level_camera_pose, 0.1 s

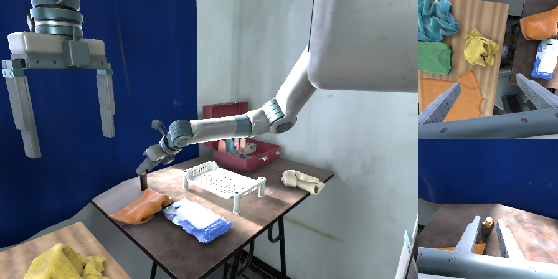R -245 371 895, -61 66 43, 58 0 82, 38. L -234 119 424, 0 100 0, 49 0 87, 128. Base. Camera 461, 0 27 96, 100 -1 0
R439593474439566543558500582038 L442530356500600500549500587128 B500500500

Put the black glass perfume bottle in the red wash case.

R437595475437564544558501582034
